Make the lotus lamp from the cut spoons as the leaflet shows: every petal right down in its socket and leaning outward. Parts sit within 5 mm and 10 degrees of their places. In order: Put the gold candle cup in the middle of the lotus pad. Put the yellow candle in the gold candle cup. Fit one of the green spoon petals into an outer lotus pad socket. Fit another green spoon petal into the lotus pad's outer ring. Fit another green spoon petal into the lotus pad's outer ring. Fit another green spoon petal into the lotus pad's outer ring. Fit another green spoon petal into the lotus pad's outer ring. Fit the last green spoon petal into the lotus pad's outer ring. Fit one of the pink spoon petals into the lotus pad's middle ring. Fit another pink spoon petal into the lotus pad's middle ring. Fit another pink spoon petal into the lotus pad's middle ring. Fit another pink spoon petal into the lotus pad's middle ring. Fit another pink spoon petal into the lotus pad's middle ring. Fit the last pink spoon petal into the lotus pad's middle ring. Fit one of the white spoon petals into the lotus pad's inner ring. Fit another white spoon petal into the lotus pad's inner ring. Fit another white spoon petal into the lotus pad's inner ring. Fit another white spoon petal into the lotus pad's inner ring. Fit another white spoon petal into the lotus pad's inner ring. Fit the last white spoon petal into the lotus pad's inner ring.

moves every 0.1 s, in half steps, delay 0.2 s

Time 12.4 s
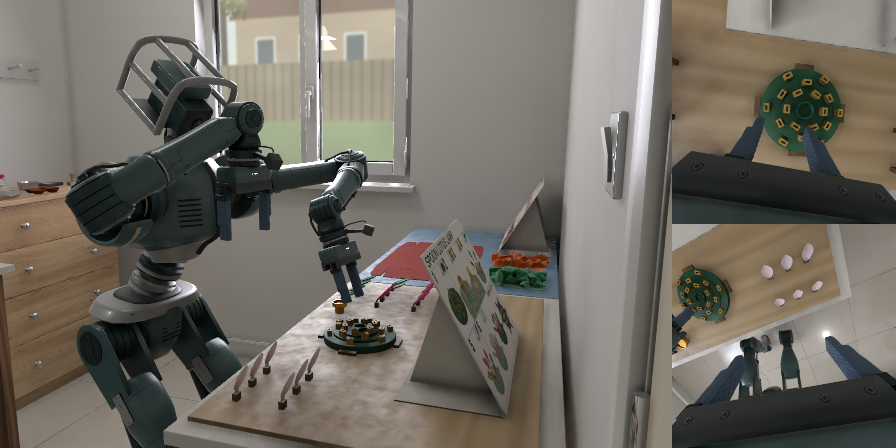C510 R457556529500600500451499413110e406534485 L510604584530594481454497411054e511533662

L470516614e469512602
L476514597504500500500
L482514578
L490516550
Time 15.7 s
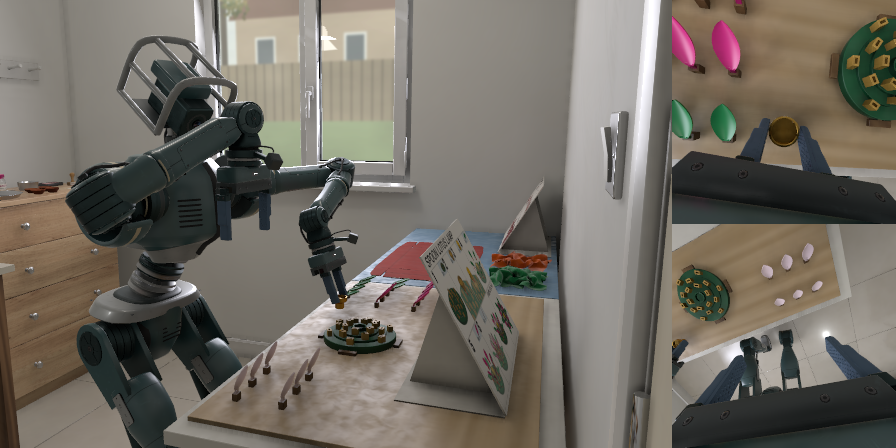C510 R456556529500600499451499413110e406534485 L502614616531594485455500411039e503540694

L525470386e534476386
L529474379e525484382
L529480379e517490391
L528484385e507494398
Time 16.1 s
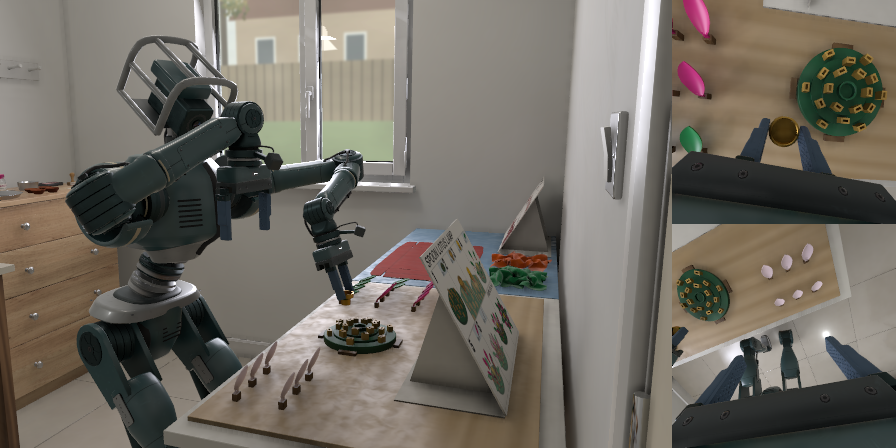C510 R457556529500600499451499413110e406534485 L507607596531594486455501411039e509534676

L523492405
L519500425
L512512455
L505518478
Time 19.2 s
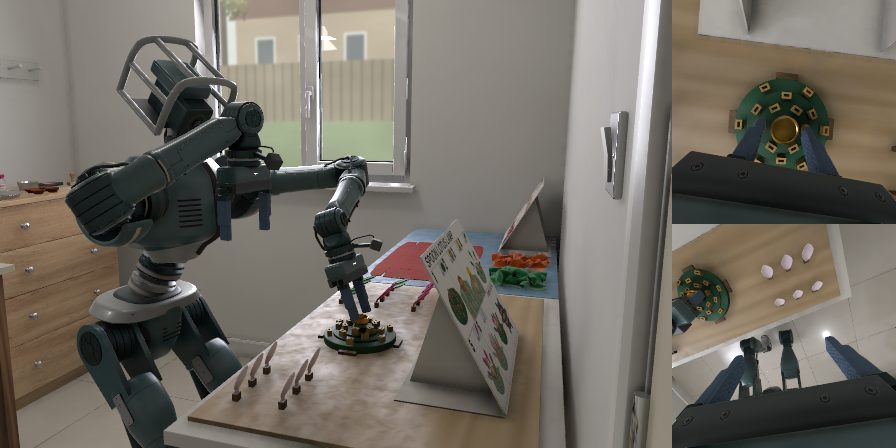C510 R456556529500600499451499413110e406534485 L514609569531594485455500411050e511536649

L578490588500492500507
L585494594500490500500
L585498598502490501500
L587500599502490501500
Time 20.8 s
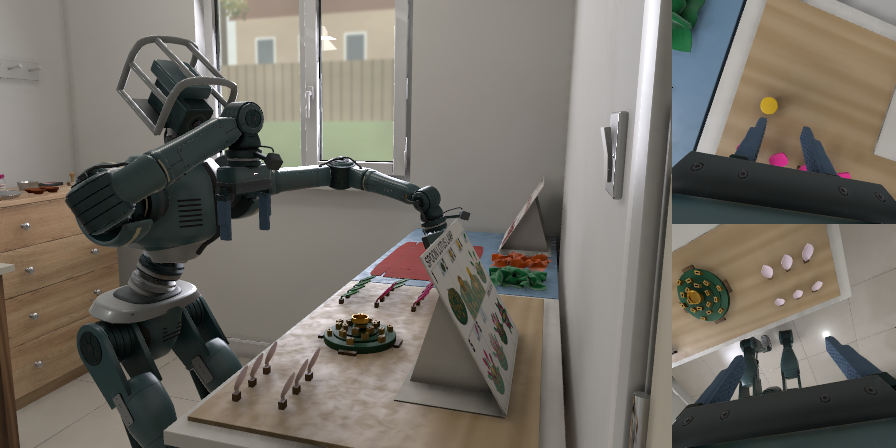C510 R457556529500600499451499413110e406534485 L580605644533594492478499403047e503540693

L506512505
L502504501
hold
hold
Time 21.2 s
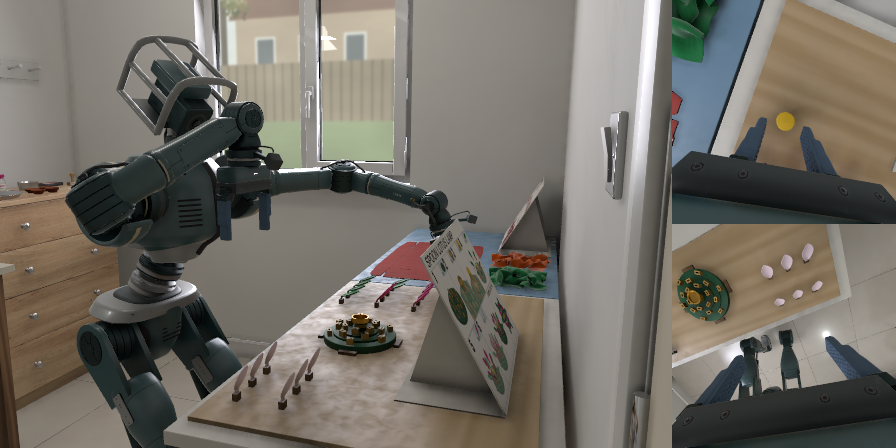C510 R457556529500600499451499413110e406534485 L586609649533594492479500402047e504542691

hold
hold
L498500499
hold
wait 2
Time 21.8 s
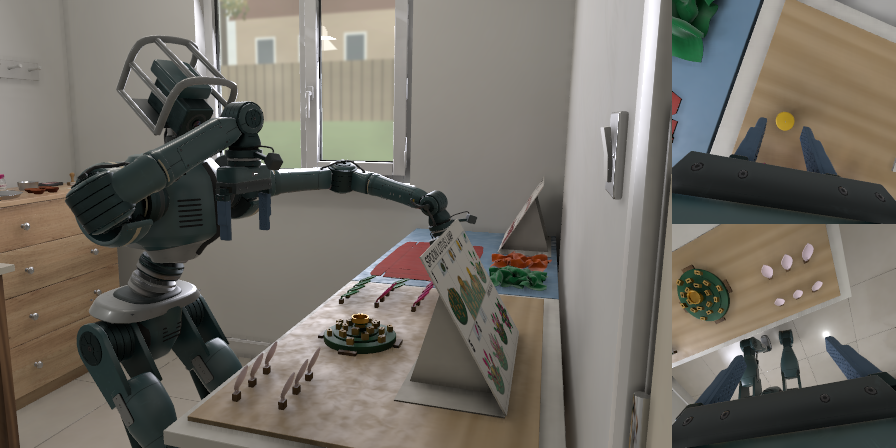C510 R456556529500600499451499413110e406534485 L585609649533594492479500402047e504542691

L507522494
L510544492
L510548492
L506538496
L503526499e508506488
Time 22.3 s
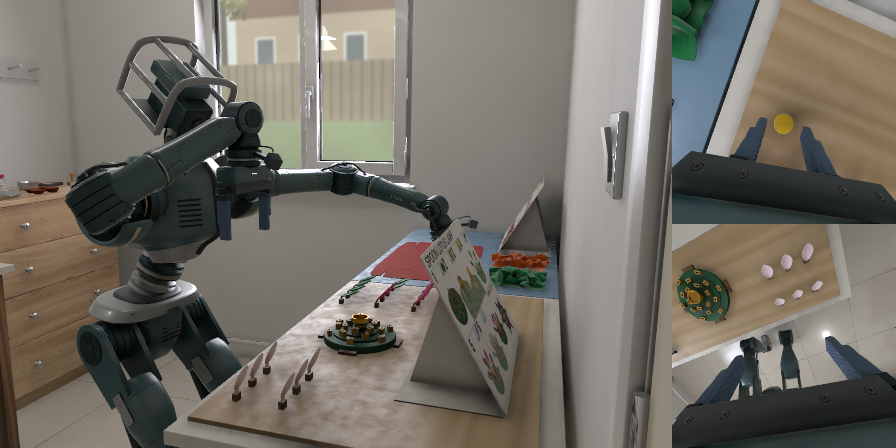C510 R456556529500600499451499413110e406534485 L587613648533594492478500402047e505544689

L502516501
L503506499
hold
hold
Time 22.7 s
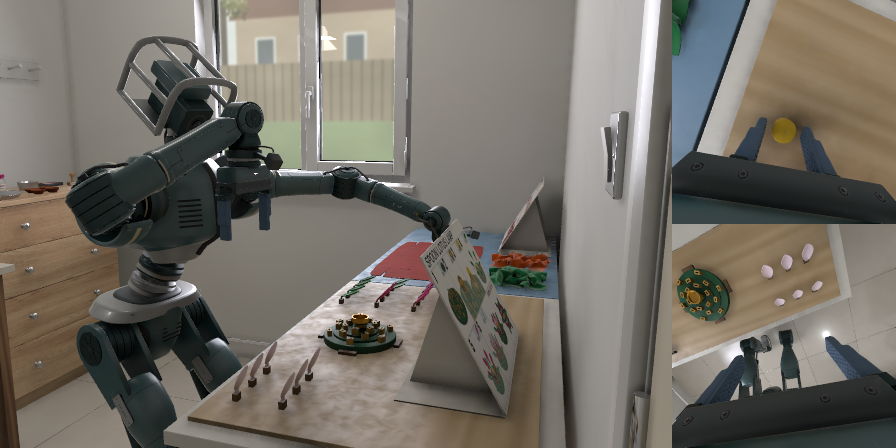C510 R456556529500600499451499413110e406534485 L588619648534594492479500402047e506546686

L500500500500500500479
hold
hold
hold
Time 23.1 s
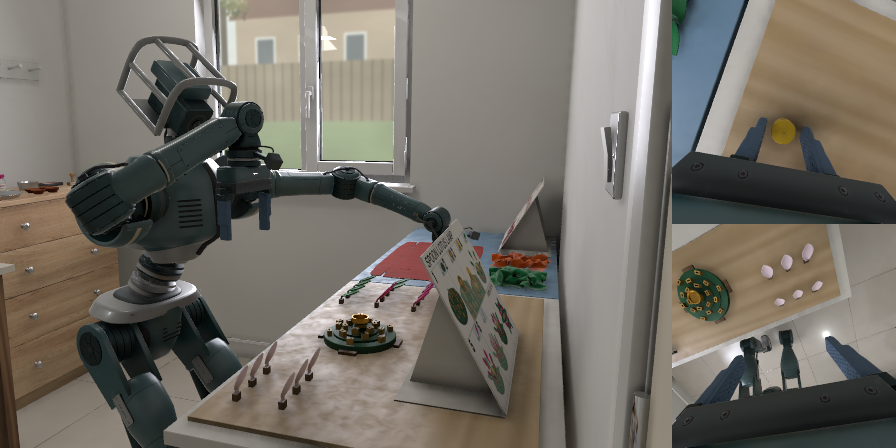C510 R456556529500600499451499413110e406534485 L588620648534594492479500402042e507547686

hold
hold
L500500500500500500495
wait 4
L500492500
L498482499
L492460499
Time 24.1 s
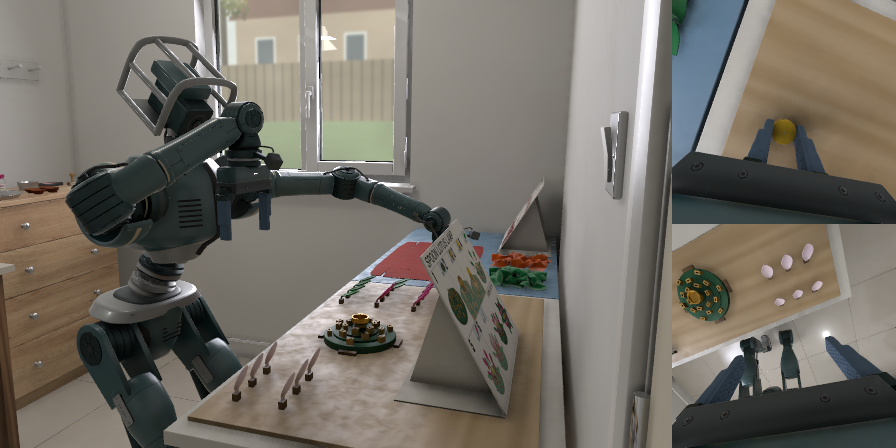C510 R456556529500600499451499413110e406534485 L588620648534594492479500402029e507547686

L484442493500502500500
L466438473500504500500
L448444450
L431456429500504500500
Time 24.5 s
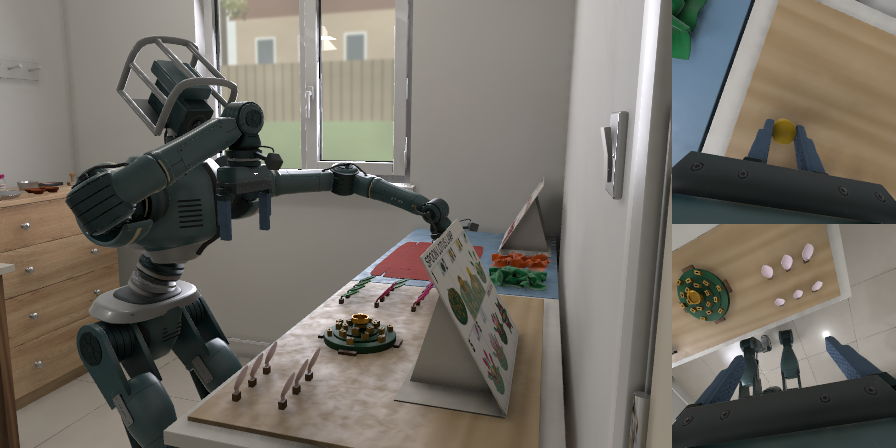C510 R457556529500600499451499413110e406534485 L586612647534594492478500402029e505543689

L423466414499506502500
L418476410499508502500e502476490
L417482407
L417486407500506500500
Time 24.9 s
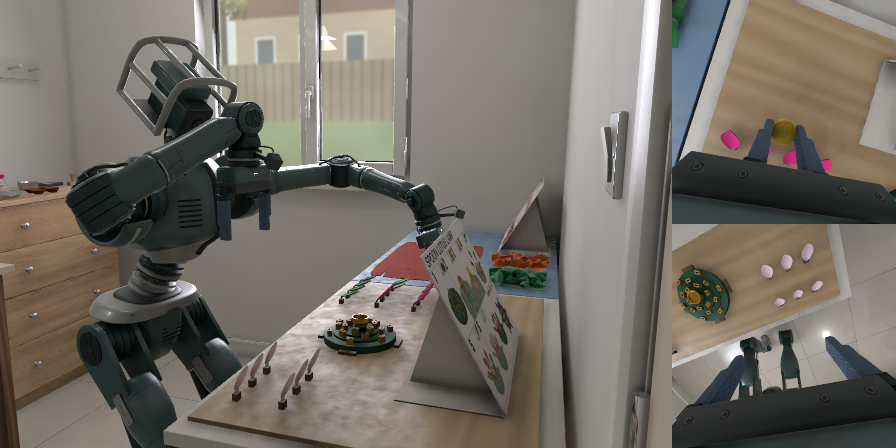C510 R456556529500600499451499413110e406534485 L572602633533594491475500403029e504538692

L418486405500508500500
L415488406499506502500
L415490406499506502500e517482444
L415492406499506502500e516480435
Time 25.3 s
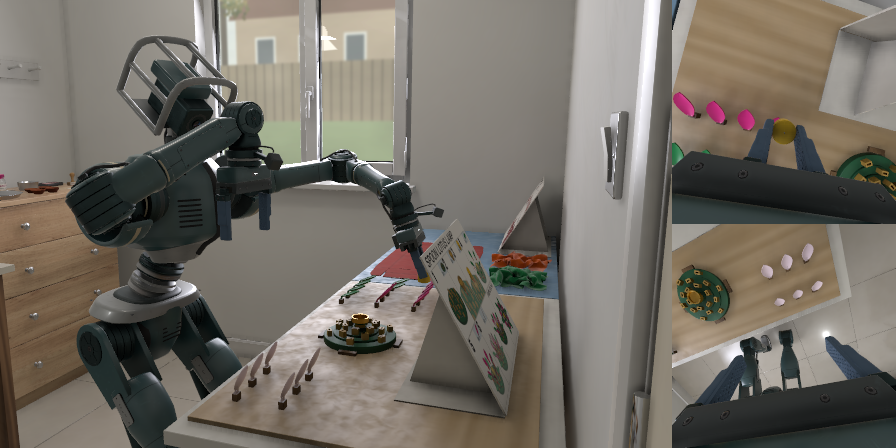C510 R457556529500600499451499413110e406534485 L554598613533594490470500405029e506534686

L418494405499506502500e515484428
L418496405500506500500e512488420
L417498407500508500500e508490414
L421502413e504492414
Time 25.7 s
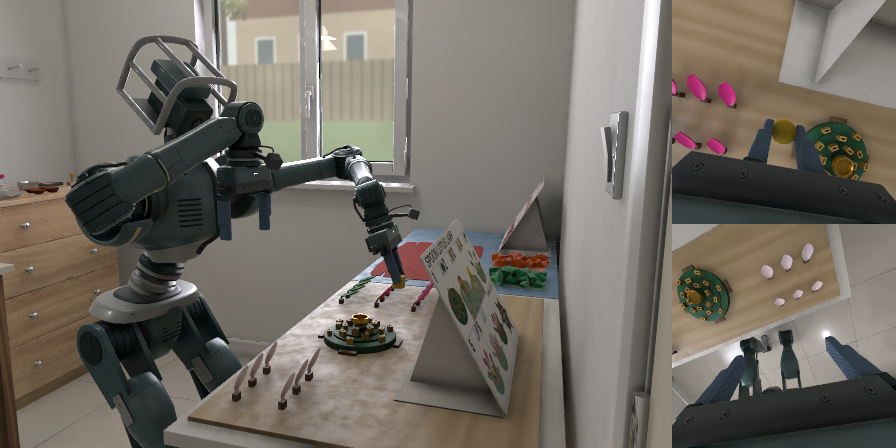C510 R456556529500600499451499413110e406534485 L536596593532594488466500406029e509531672

L428508421499506502500
L445520438
L462530458
L479532477
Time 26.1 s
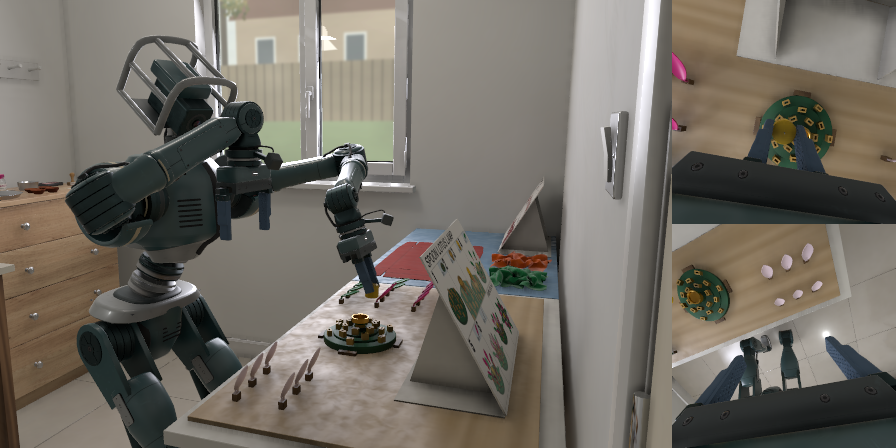C510 R456556529500600499451499413110e406534485 L519597575532594487462500408029e510529654

L493528492
L500516500
hold
hold
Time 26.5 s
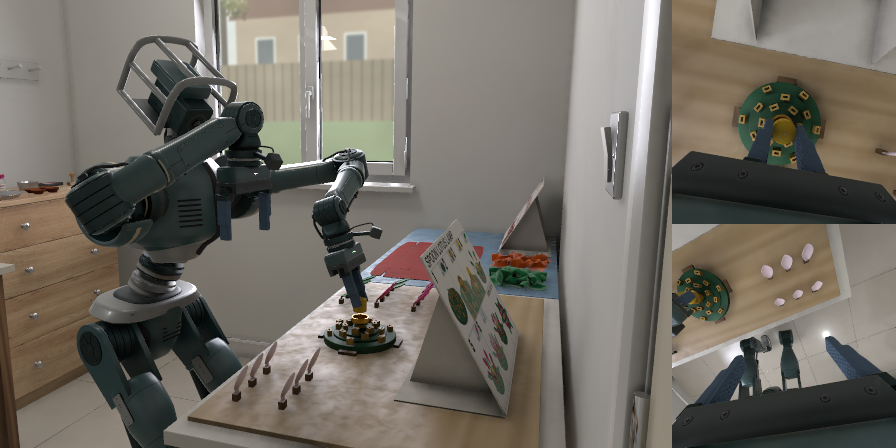C510 R456556529500600499451499413110e406534485 L514603569531594487461500408029e510532647

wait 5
L499504502
L499508502
L500510500
L500510500
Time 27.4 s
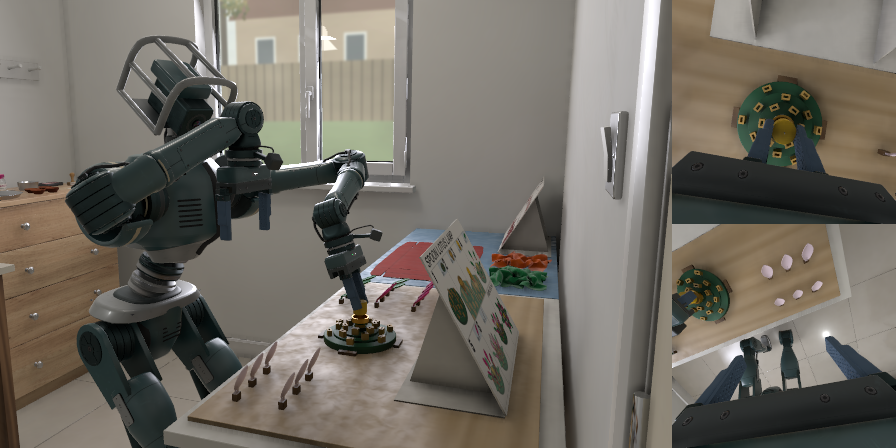C510 R456556529500600499451499413110e406534485 L514604569531594487461500408029e510533647

L500510500
L500510500
L500510500
L500508500
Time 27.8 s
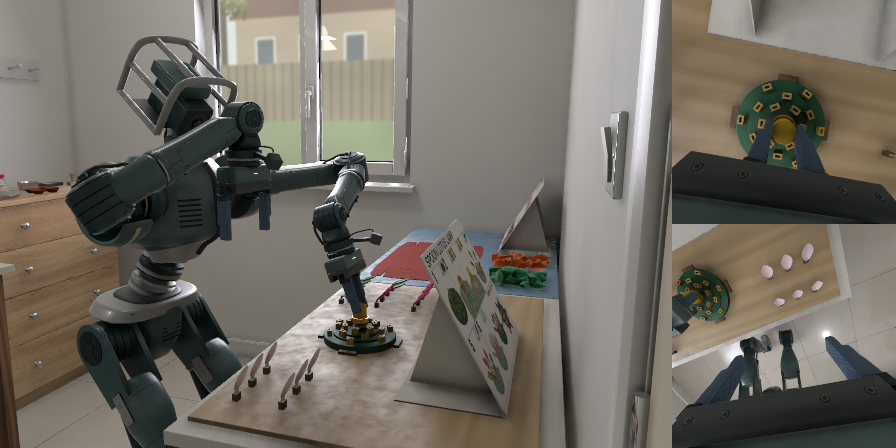C510 R456556529500600499451499413110e406534485 L514606569531594487461500408029e510534647

hold
hold
L500502500500502500515
L500502500500502500513
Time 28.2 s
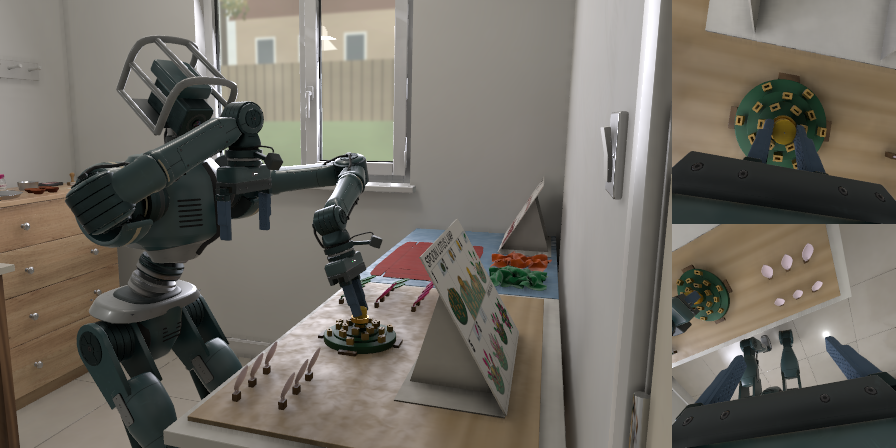C510 R456556529500600499451499413110e406534485 L514608569531594487461500408029e511535647

L500500500500500500500
hold
hold
L500490500
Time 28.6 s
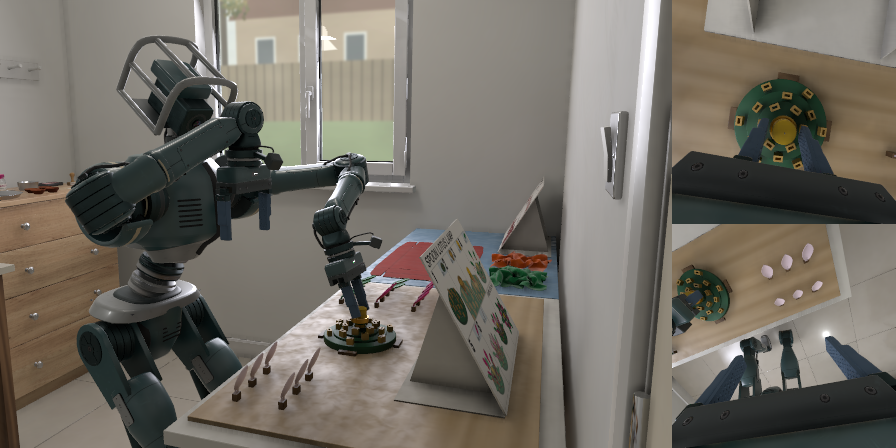C510 R456556529500600499451499413110e406534485 L514608569531594486461500408042e511535647

L499480502
L504470511500504500500
L511466525502514501500
L519474550503544503500e502484578
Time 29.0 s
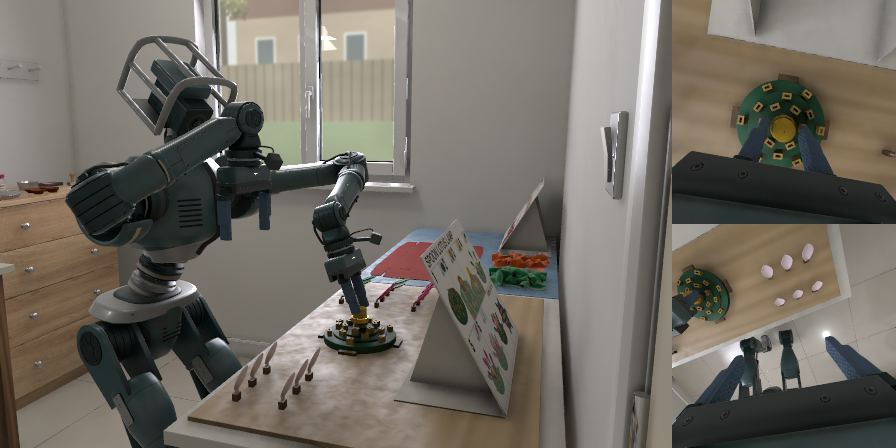C510 R456556529500600499451499413110e406534485 L514605569531594486460500408042e510534647

L526484573505570504500
L530492584505584504500
L528498583506588505500
L527500580507588503500
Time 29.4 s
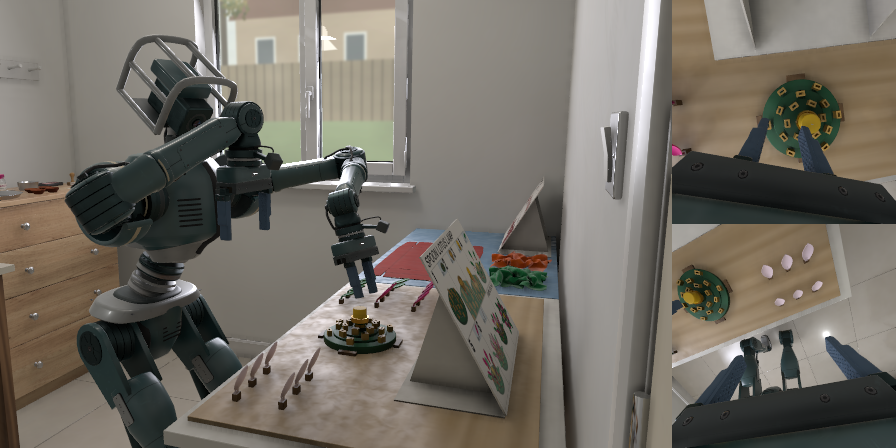C510 R457556529500600500451499413110e406533485 L518600581522595478430500429042e511531663

L528502583508588501500
L529502586508588501500
L528502588511590501500
L528502592510594498500
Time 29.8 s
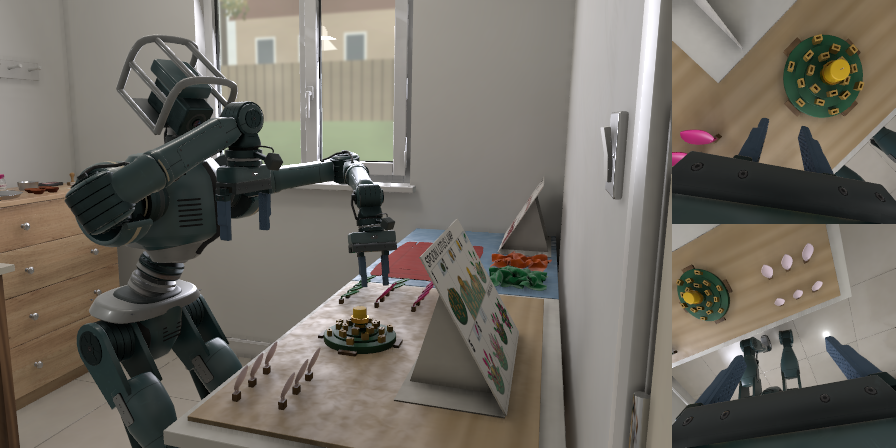C510 R456556529500600500451499413110e406534485 L524600599504597474401500486042e507535684

L531504596510598498500e485508533
L536504600509600495500e485502528
L536504600507600494500e487504525
L537504602508602493500e487508525
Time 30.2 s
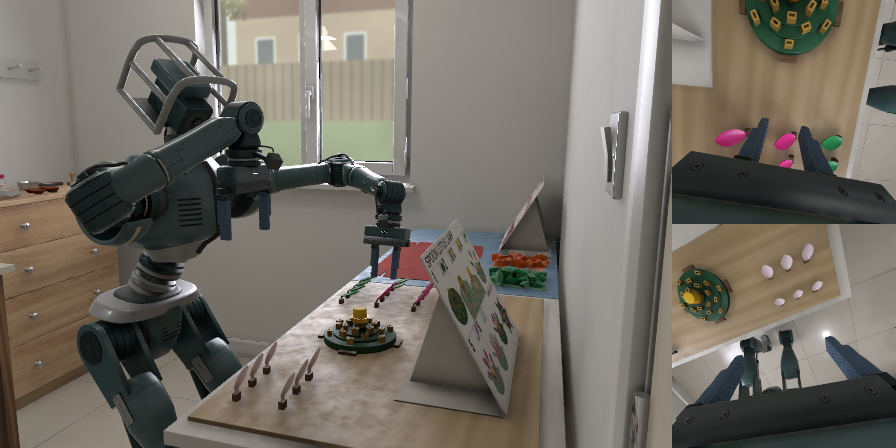C510 R456556529500600499451499413110e406533485 L531600619489598483415500553042e503538694

L539504603506602492500e483504527
L540504601504602491500e480500528
L540504600504600491500
L538506594503590493500
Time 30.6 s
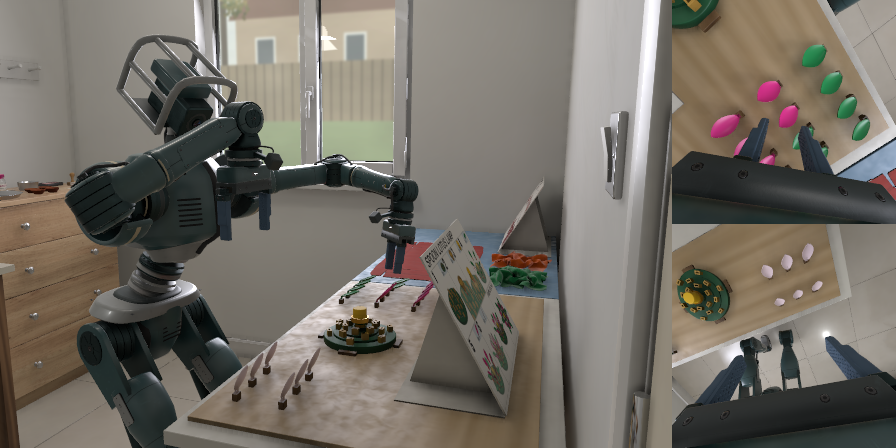C510 R456556529500600499451499413110e406533485 L539601641487599496474501597042e499539700

L533508583501566494500
L527510567500538496500
L518512543501518498500
L510512522
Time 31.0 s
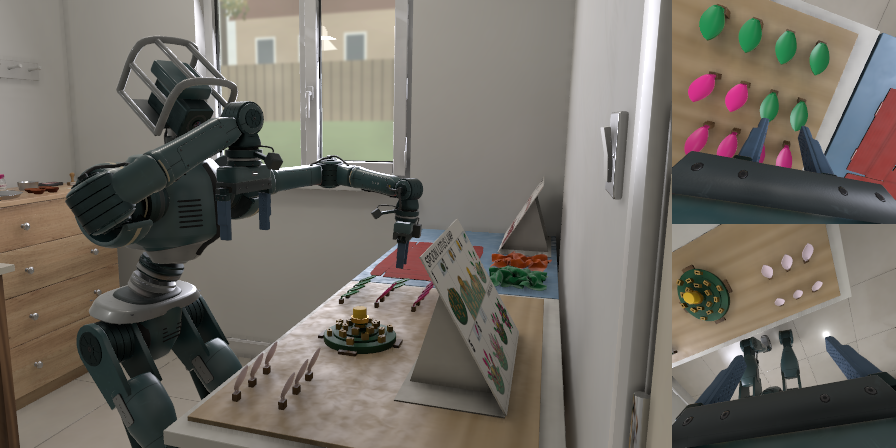C510 R457556529500600499451499413110e406534485 L546603660492600502530500595042e495540706

hold
hold
L500500500
hold
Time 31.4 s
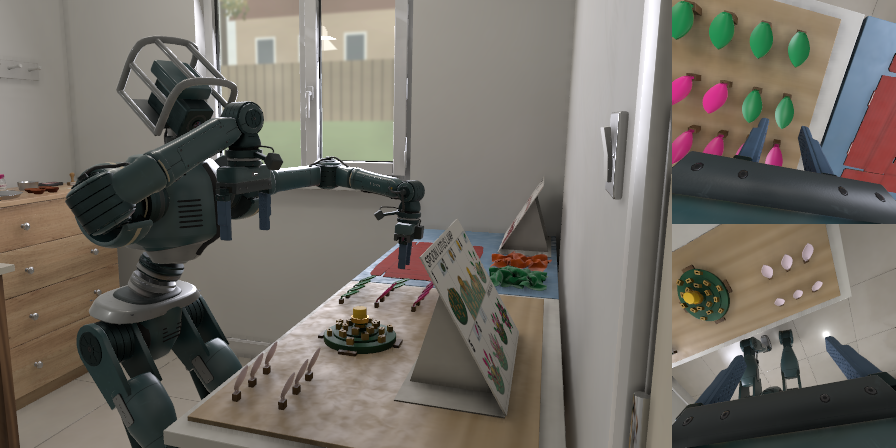C510 R456556529500600499451499413110e406534485 L548605665492600503535500594042e493541708

L500504500
L497512501500498500500
L495524502500496500500
L494536504
L495544502
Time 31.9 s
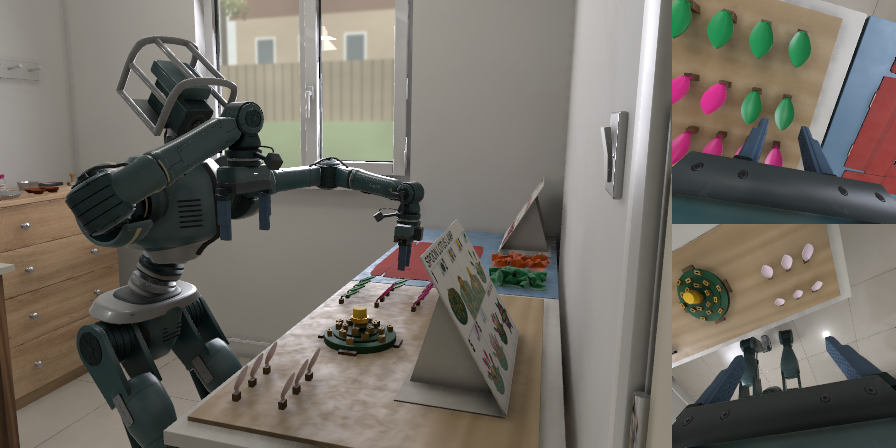C510 R456556529500600499451499413110e406534485 L548607665493600503534500594042e493542708

L496542500
L497534501
L497522501
L498514499
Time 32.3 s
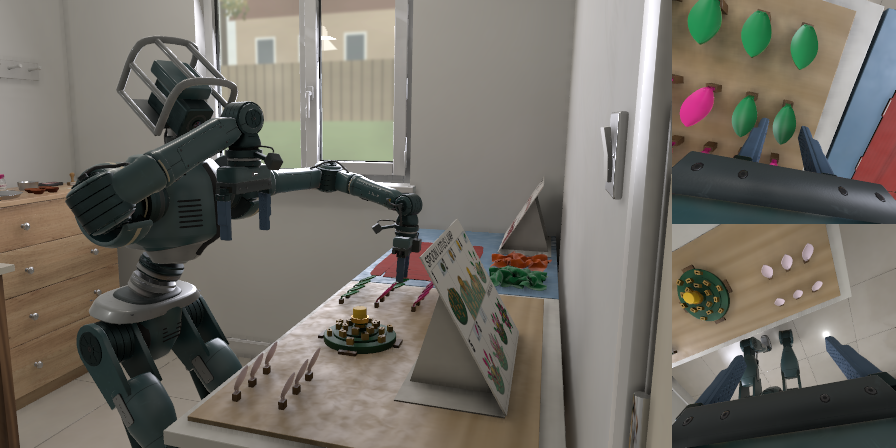C510 R457556529500600499451499413110e406534485 L547615665492600503533500594042e493544708

hold
L500502500
L500500500500500500485
hold
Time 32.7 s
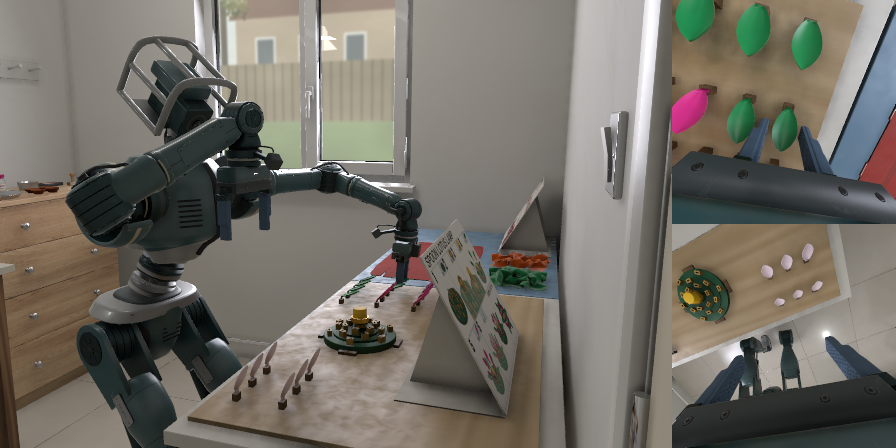C510 R456556529500600499451499413110e406534485 L547618665492600503533500594042e494545708

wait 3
L500500500500500500495
hold
hold
L502494501
L502486501
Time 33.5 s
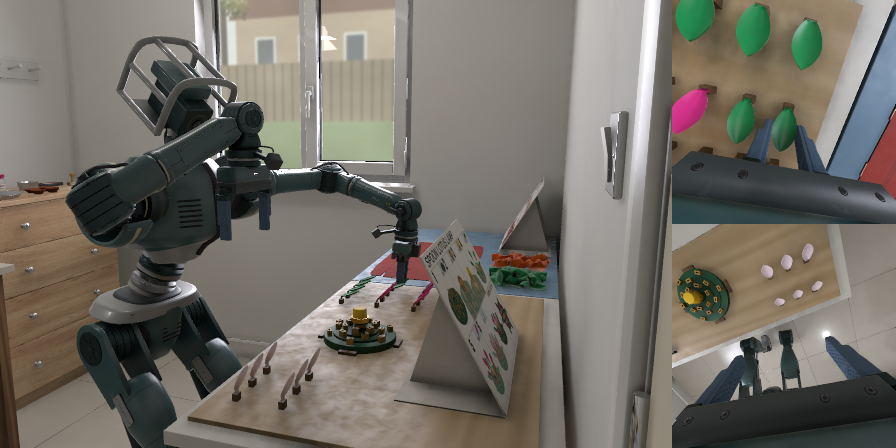C510 R456556529500600499451499413110e406534485 L547618665492600503533500594031e494545708

L503478499
L502470496
L500456491
L497448479500502500500
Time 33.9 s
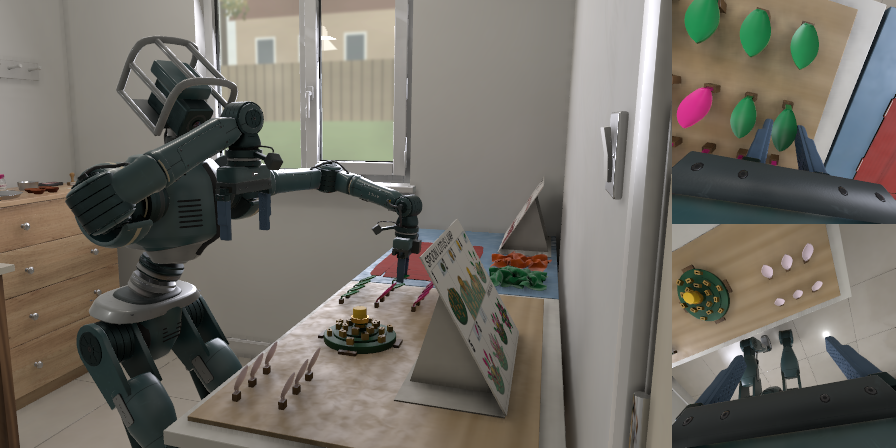C510 R456556529500600499451499413110e406534485 L547615665492600503533500594031e493544708

L492450446498508499500e515480481
L487460413499512497500
L483472389501516498500
L482480375498518499500
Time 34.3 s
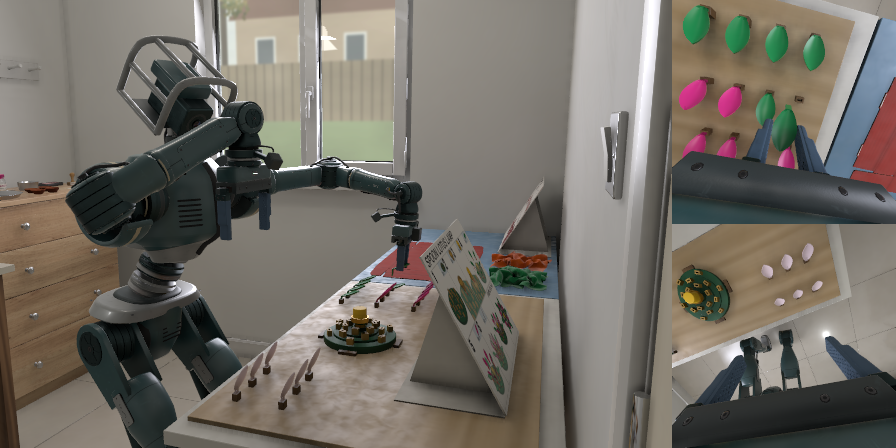C510 R456555529500600499451499413110e406534485 L546604657493600502537500593031e494541707

L480486370498518499500
L480488370497516497500e539482419
L479490372497516497500
L479490372498518499500
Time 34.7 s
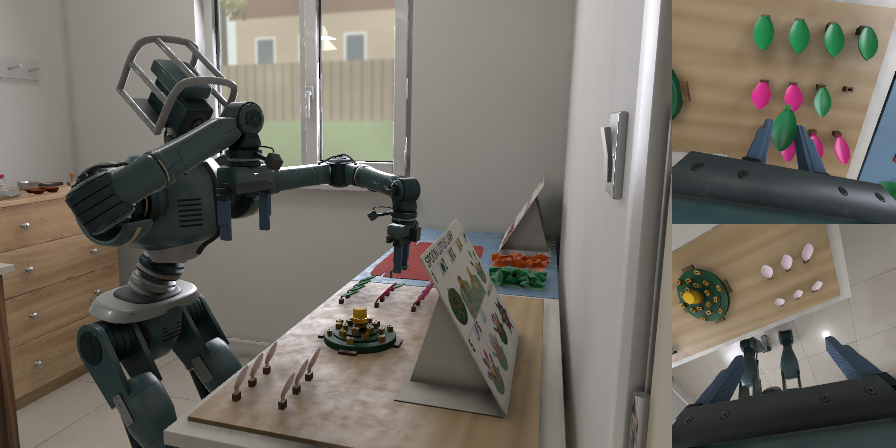C510 R457556529500600499451499413110e406534485 L542600630495600503548500588031e503538693

L480494370498518499500
L480496370496518498500
L479496372496516498500
L479498372497516497500
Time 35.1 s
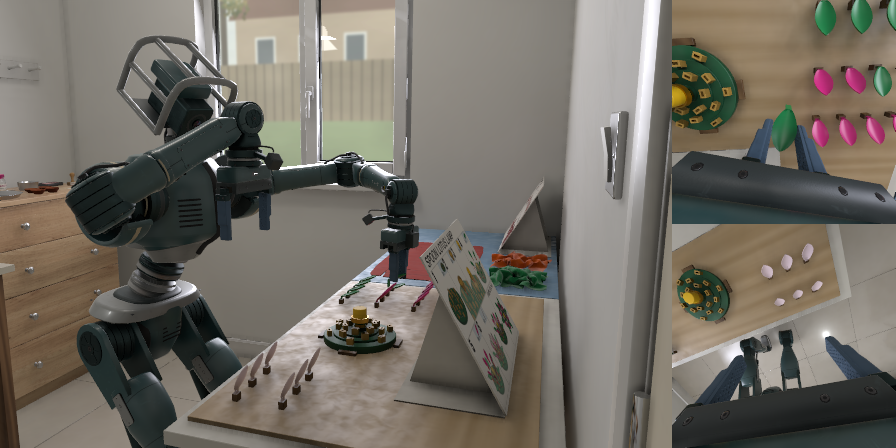C510 R457556529500600499451499413110e406534485 L537598602497600503559500581031e510536672

L480500370497518497500e493498385
L479504372497518497500
L481508377496516498500
L483516389496514498500
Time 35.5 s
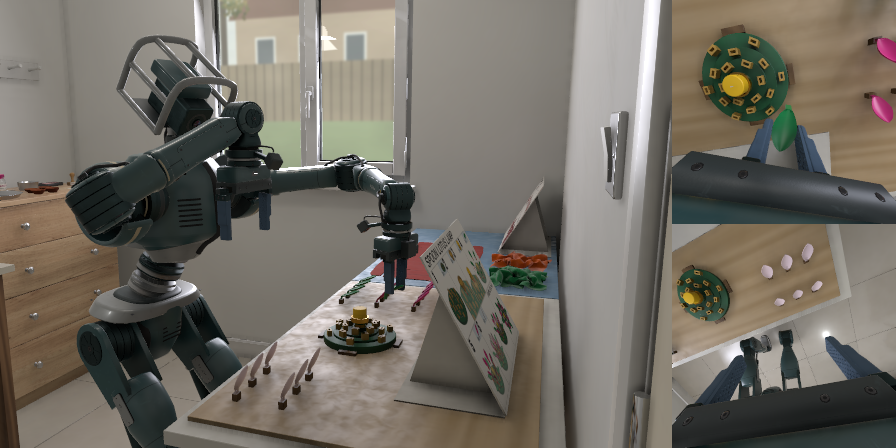C510 R457556529500600499451499413110e406533485 L533598575498600502569500572031e511536648

L486530415499510497500
L491540443499506497500
L497538472
L501530492
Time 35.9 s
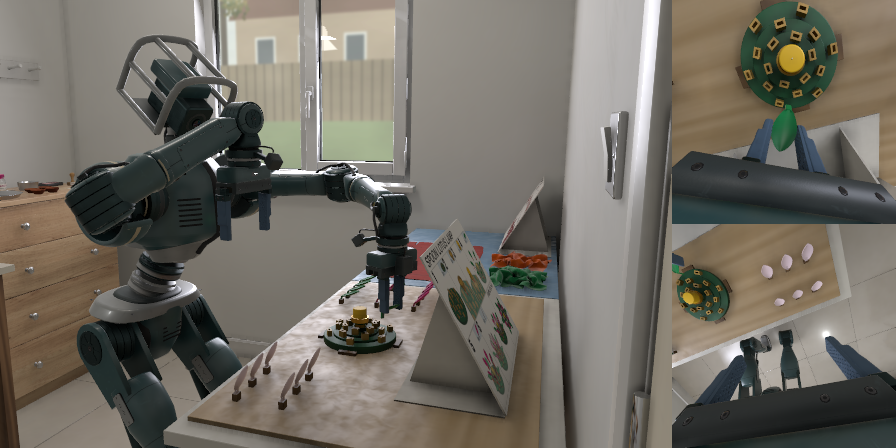C510 R456556529500600499451499413110e406533485 L529602553499600501575500566031e504540624

L503518499
hold
hold
hold
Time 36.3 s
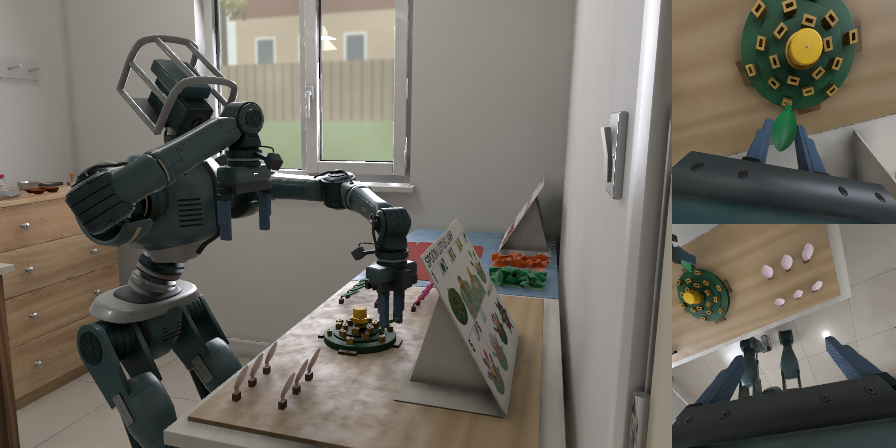C510 R457556529500600499451499413110e406533485 L529608551500600500576500566031e502544620

L500502500
L498506499500498500500
L498510499
L498512499
L500512500
L500512500
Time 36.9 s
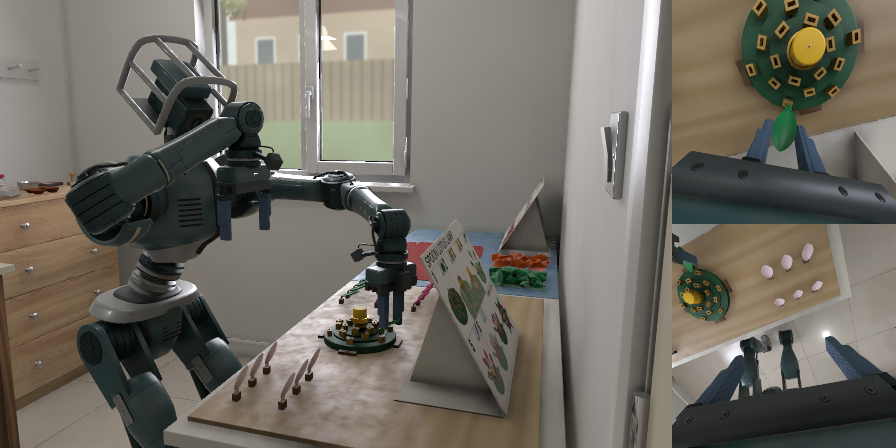C510 R456556529500600499451499413110e406533485 L529609551500600500575500566031e502545620

L500514500
L500514500
L500510500
L500508500
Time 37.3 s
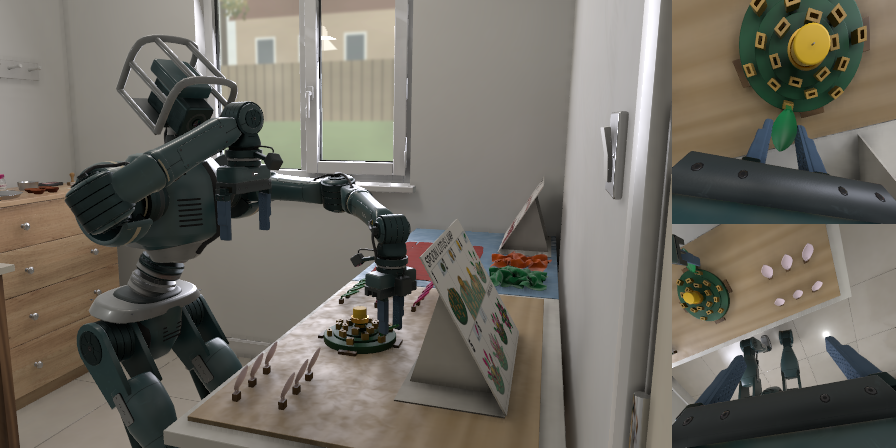C510 R456556529500600499451499413110e406533485 L529612551500600500575500566031e502546620

hold
hold
hold
hold
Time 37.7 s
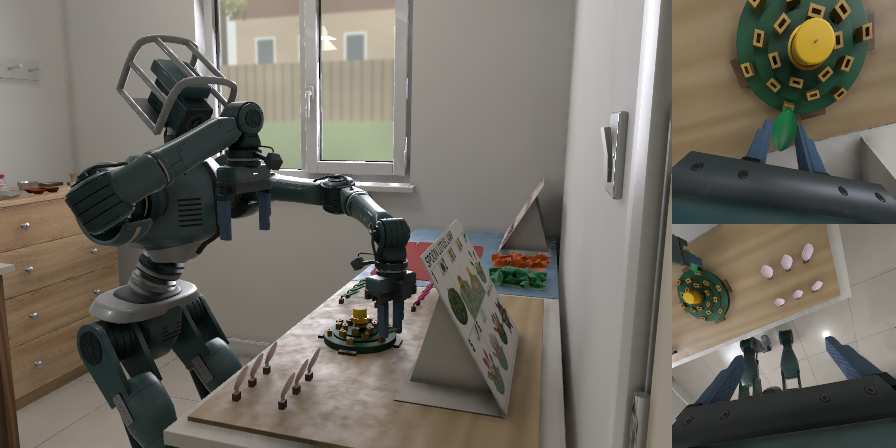C510 R456556529500600499451499413110e406533485 L529613551500600500575500566031e502547619

L500502500500500500514
L500502500500500500512
hold
hold
L500494500
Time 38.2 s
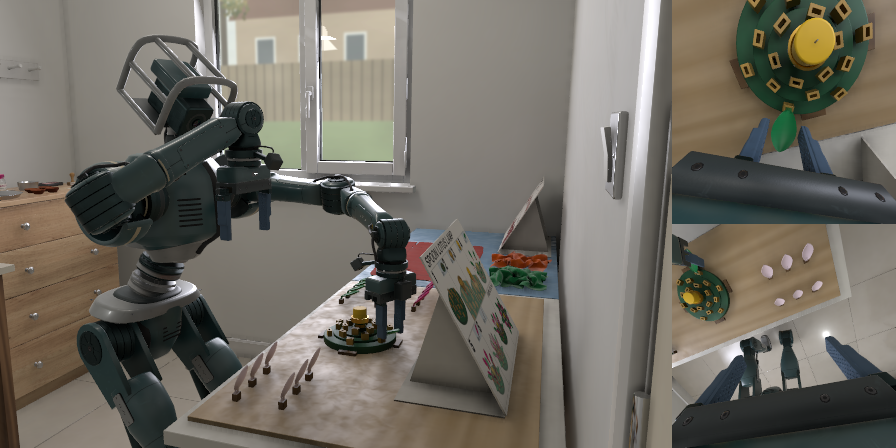C510 R456556529500600499451499413110e406533485 L529614551500600500575500566043e502547619

L500484500
L502478510
L505476528502498501500
L507480556502494501500
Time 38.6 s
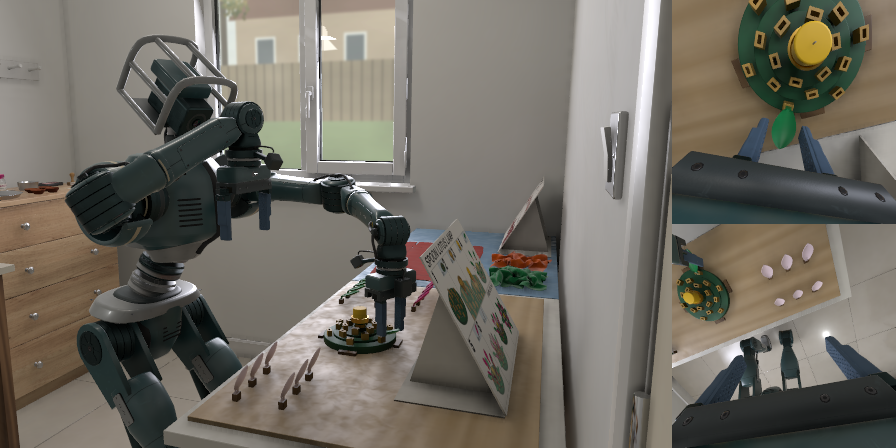C510 R456556529500600499451499413110e406533485 L529612551500600500575500566043e502547620

L512484585502488501500
L516488609502484501500
L518490620501482503500
L516492624501482503500e518480614
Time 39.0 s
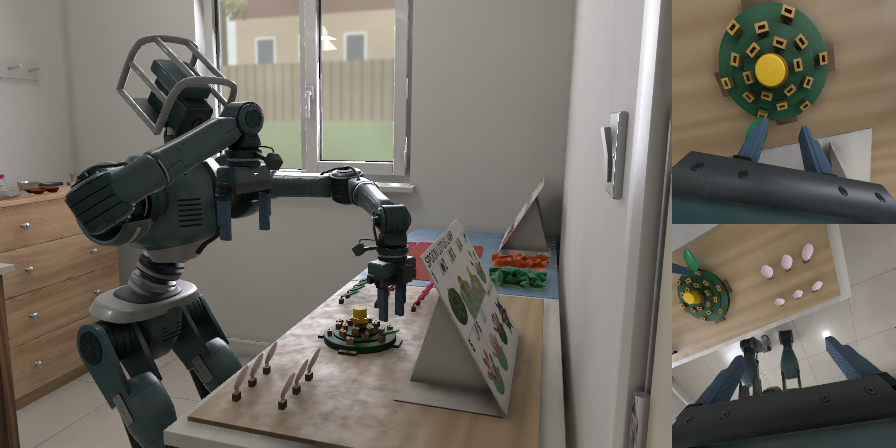C510 R456556529500600500451499413110e406533485 L531607565500600501571499571043e508543632

L518492625503482503500
L516494624503482503500
L518496625503480503500
L517496626503480503500
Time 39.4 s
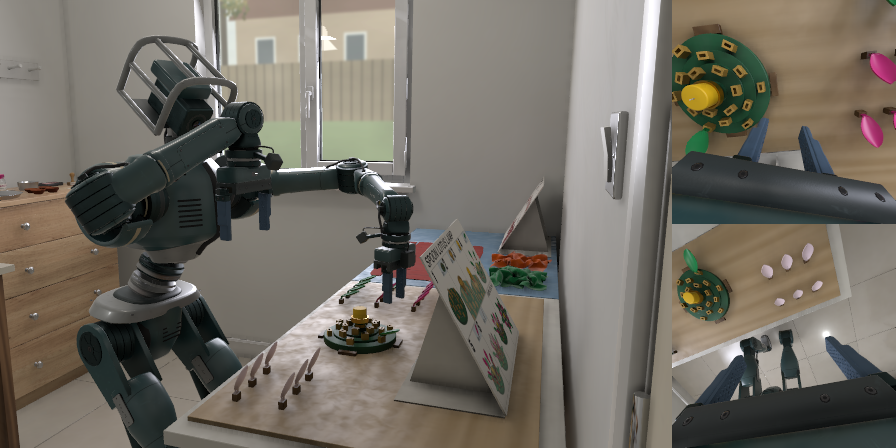C510 R456556529500600500451499413110e406534485 L534606591498600502561500579043e512539657

L516496624503482503500
L516496624503482503500
L518498625503482503500
L516500619503482503500e461498581
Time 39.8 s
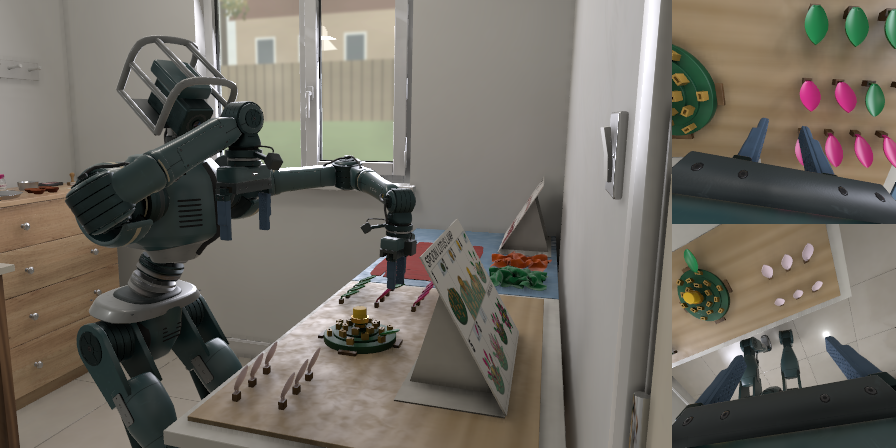C510 R456556529500600500451500413110e406534485 L538605618495600503549500587043e508539680

L515504612503482503500
L513512596501486503500
L512522576502492501500
L506526549
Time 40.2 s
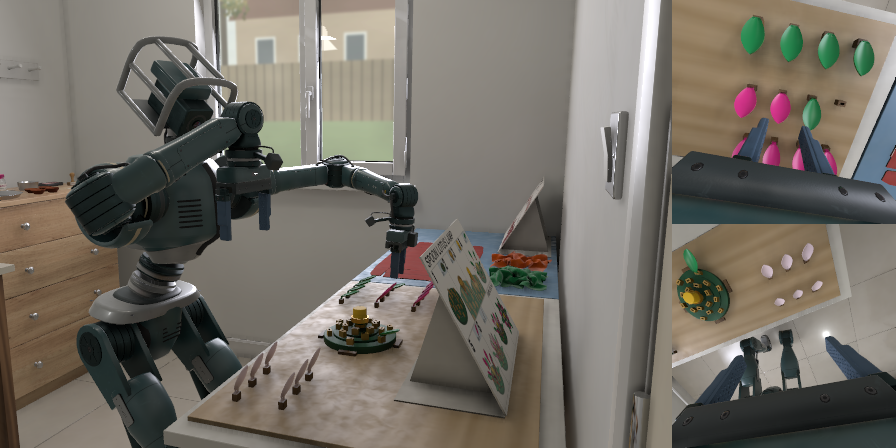C510 R456556529500600500451499413110e406534485 L541605643493600503537500593043e500539698

L503526523
L501520507
L500510500
hold
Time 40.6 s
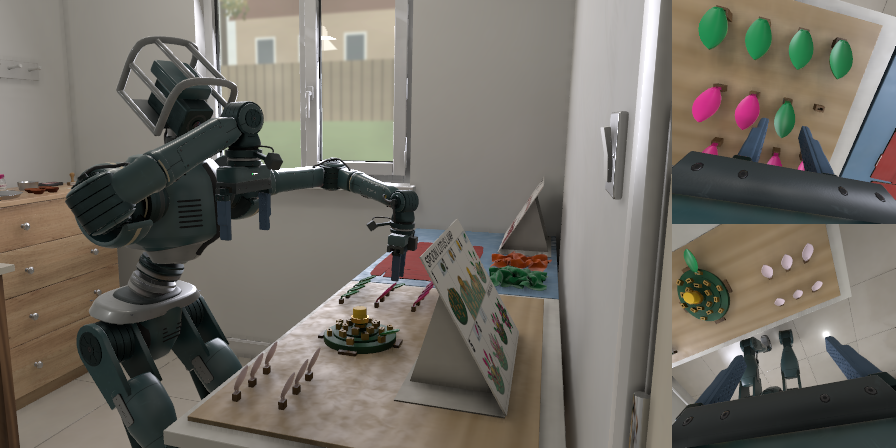C510 R456556529500600499451499413110e406534485 L542611652492600503535500594043e497542704

hold
hold
L500518500500498500500
L499536502500496500500
L498534504
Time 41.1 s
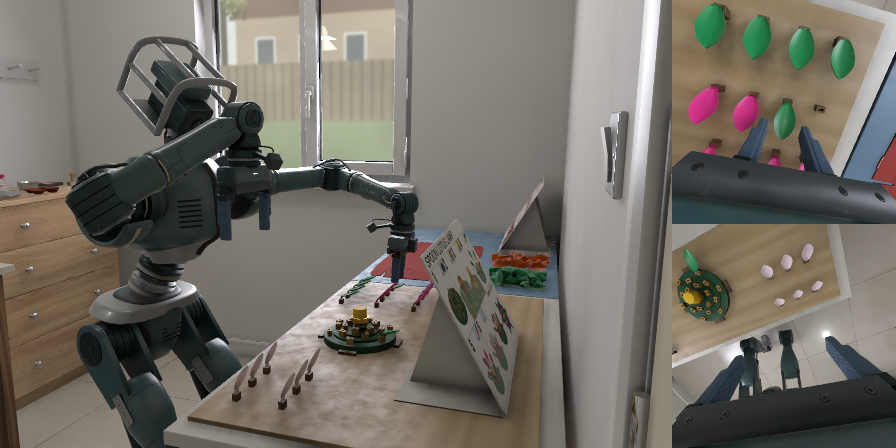C510 R456556529500600499451499413110e406534485 L542611652492600503535500594043e497542704

L497518501
L498508499
hold
hold
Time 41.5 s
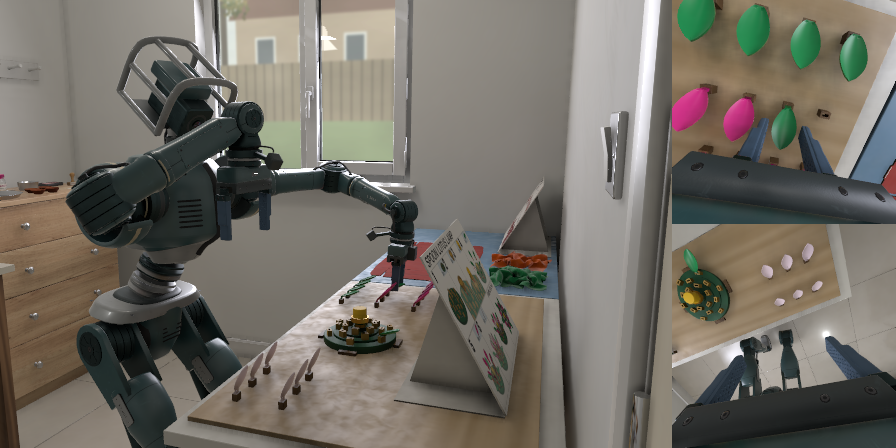C510 R457556529500600499451499413110e406534485 L542617652492600503533500594043e497544704

L500500500500500500484
hold
hold
hold
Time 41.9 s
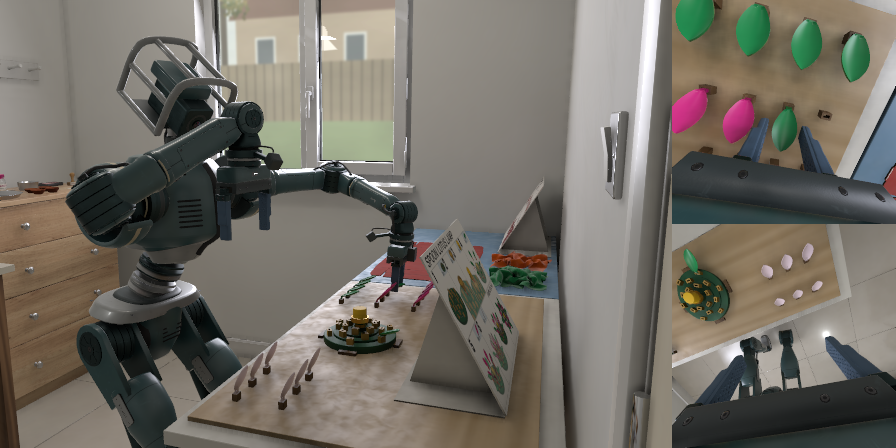C510 R456556529500600499451499413110e406534485 L542618652492600503533500594039e497544703

hold
hold
L500500500500500500495
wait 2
L500494500
L502486501
L503476499
L503470499
